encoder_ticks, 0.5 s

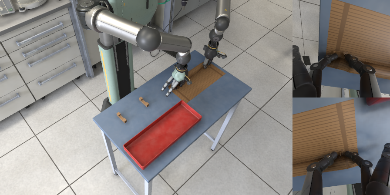R joints 99 -6 -124 96 -54 6 -71, 423 64 19, 0 0 -100, -13 -99 0, 18, tips 0 -19 145, 23 103 129, 0 17 146, -23 101 130. L joints 94 62 -120 116 -66 -10 -120, 421 332 19, 0 0 -100, 15 -99 0, 18, tips 0 19 145, 23 -102 130, 0 -17 147, -23 -102 129. Torso joints 785. Base. Camera 987 -681 1112, -46 40 -80, 65 76 0
3179,1980,641,3145,1428,2112,1238,18,0,-19,145,23,103,129,0,17,146,-23,101,130,3123,2754,688,3371,1298,1939,685,18,0,19,145,23,-102,130,0,-17,147,-23,-102,129,785,0,0,2048

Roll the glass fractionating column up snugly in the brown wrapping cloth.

3208,1990,663,3161,1412,2132,1244,7,0,-13,143,23,99,132,0,8,143,-23,100,131,3152,2762,705,3388,1261,1962,698,18,0,19,145,23,-102,129,0,-17,147,-23,-103,129,785,0,0,2048
